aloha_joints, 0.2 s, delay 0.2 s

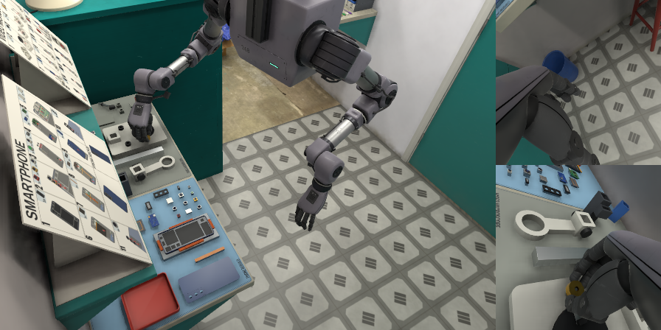R joints -27 37 122 44 -55 -18, 338 -336 897, -1 0 -100, 84 55 -1, 17, tips 15 31 124, 22 64 125, 5 63 125, -11 40 60, -27 38 55. L joints -57 7 126 0 -51 0, 82 305 826, -33 10 -94, -94 8 34, 96, tips 15 12 123, 26 -105 124, 5 -106 125, -16 -106 122, -40 -102 103. Torso joints 569. Base. Camera 794 648 1857, -50 -47 -73, -72 69 5
[-1.002, 0.123, 2.200, -0.004, -0.897, 0.000, 1.00, 0.015, 0.012, 0.123, 0.026, -0.105, 0.124, 0.005, -0.106, 0.125, -0.016, -0.106, 0.122, -0.040, -0.102, 0.103, -0.464, 0.646, 2.123, 0.763, -0.954, -0.322, 0.18, 0.015, 0.031, 0.124, 0.022, 0.064, 0.125, 0.005, 0.063, 0.125, -0.011, 0.040, 0.060, -0.027, 0.038, 0.055, 0.569, 0.000, 0.000, 0.000]

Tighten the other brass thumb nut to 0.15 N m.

[-1.002, 0.121, 2.200, -0.005, -0.897, -0.002, 1.00, 0.015, 0.012, 0.123, 0.026, -0.105, 0.124, 0.005, -0.106, 0.125, -0.016, -0.106, 0.122, -0.040, -0.102, 0.103, -0.448, 0.188, 2.129, -0.087, -1.073, 0.438, 0.03, 0.016, 0.040, 0.121, 0.022, 0.058, 0.123, 0.005, 0.056, 0.123, -0.011, 0.041, 0.057, -0.027, 0.038, 0.052, 0.569, 0.000, 0.000, 0.000]
